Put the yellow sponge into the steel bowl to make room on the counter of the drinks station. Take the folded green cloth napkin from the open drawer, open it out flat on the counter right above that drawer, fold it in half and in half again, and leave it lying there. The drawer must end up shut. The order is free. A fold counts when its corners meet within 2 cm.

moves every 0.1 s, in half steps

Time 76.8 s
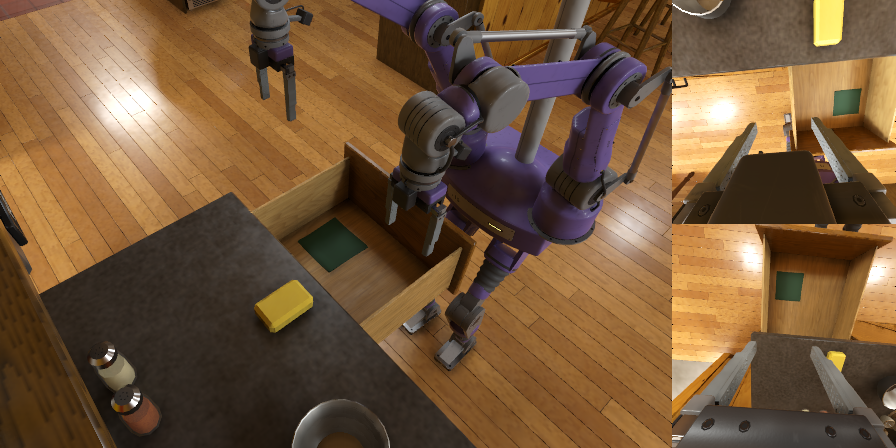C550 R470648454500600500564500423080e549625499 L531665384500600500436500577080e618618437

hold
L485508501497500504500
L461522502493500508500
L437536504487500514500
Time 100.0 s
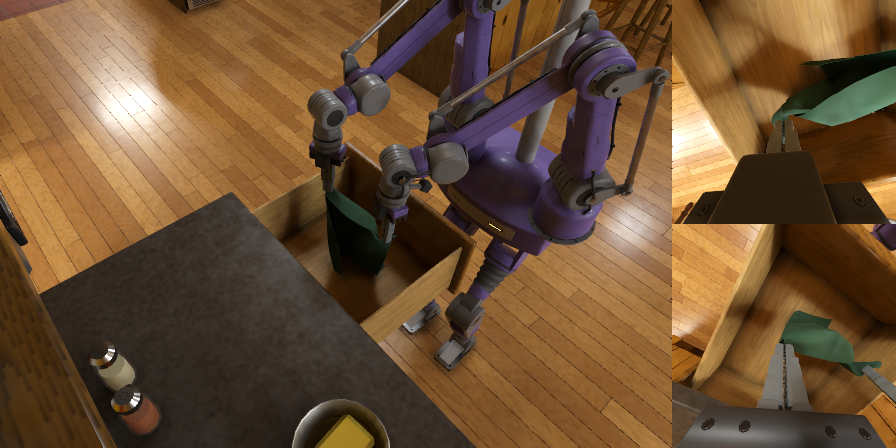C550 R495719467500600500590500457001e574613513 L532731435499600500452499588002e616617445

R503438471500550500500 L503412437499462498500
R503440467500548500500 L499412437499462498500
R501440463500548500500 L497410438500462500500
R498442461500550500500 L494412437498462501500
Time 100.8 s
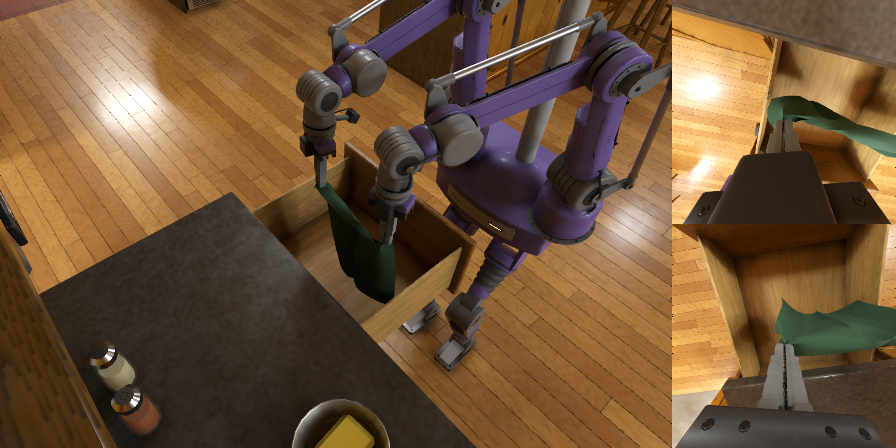C550 R489698447500600500543500410001e572614510 L524698405500600501414500552002e621616443

R430504426 L425502422
R422518428 L421520426
R418526430 L419526432498500501500
R419526432498500501500 L419526432
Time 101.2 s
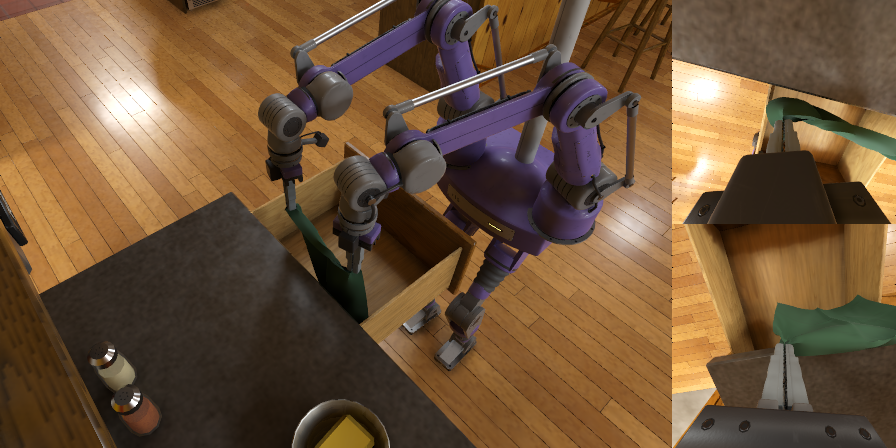C550 R472701432500600500541500409001e555623497 L507701390500600501414500550002e603626434

R419524432 L417526433
R419522432 L419524432
R423520434 L424520436497500506500
R427518439 L428518440493500513500
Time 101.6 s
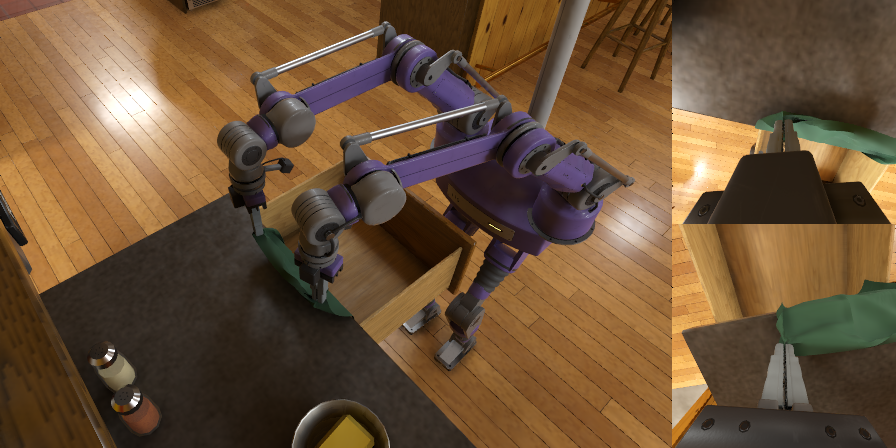C550 R455706418501600500541500409001e538640484 L490706376498600499414498551002e585645424

R425518438490500512500 L425518438487500523500
R417520431478500527500 L417520428480500535500
R415520427471500535500 L415518427477500539500
R416518429469500536500 L419516432477500539500
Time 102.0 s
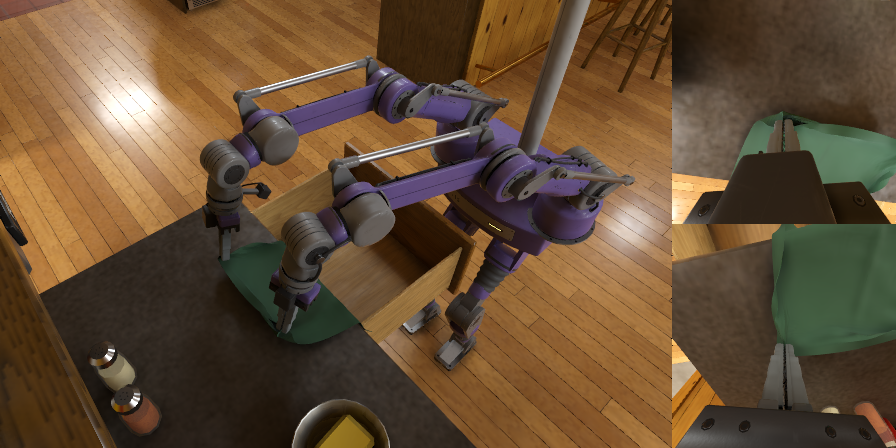C550 R437710403482597485542494409001e529656477 L472710361475596486416485552002e579657419

R420518433472500533500 L428516440479500533500
R429518442475500531500 L444514453483500527500
R436518446475500531500 L453512461485498524500
R439516448475500529500 L459510465487498523500
